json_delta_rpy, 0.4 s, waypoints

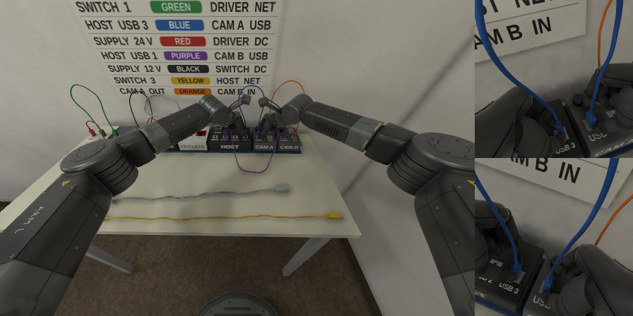R 714 -97 67, 3 37 -93, 100 -2 2, 3, tips 17 34 124, 20 59 125, 6 45 63, -10 43 56, -22 41 51. L 716 -28 78, 4 -46 -89, -100 -1 -5, 4, tips 17 -33 124, 16 -58 126, 7 -45 63, -10 -43 56, -22 -42 51. Base. Head 0 35. Camera 158 0 468, 72 0 -70, 0 -100 0

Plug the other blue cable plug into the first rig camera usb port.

{"right": {"position": {"x": -2.4, "y": 0.5, "z": -15.5}, "rotation": {"roll": -1.0, "pitch": 0.8, "yaw": 0.1}, "grip": 0.00, "thumb": {"thumb_x": -1.0, "thumb_y": 0.0, "thumb_z": 0.0}, "index": {"index_x": 0.0, "index_y": -1.0, "index_z": 0.0}, "middle": {"middle_x": -0.1, "middle_y": -0.5, "middle_z": 0.6}, "ring": {"ring_x": -0.3, "ring_y": -0.6, "ring_z": 0.1}, "little": {"little_x": 0.5, "little_y": -0.4, "little_z": 0.4}}, "left": {"position": {"x": -0.5, "y": -0.1, "z": -9.4}, "rotation": {"roll": 0.7, "pitch": 1.0, "yaw": 0.0}, "grip": 0.00, "thumb": {"thumb_x": -1.0, "thumb_y": -10.0, "thumb_z": -3.0}, "index": {"index_x": 2.0, "index_y": 10.0, "index_z": -4.0}, "middle": {"middle_x": -1.0, "middle_y": 1.0, "middle_z": 5.0}, "ring": {"ring_x": 0.0, "ring_y": 0.0, "ring_z": 3.0}, "little": {"little_x": 1.0, "little_y": 2.0, "little_z": 2.0}}, "base": {"forward": 0.0, "left": 0.1, "turn_left": 0.0}}
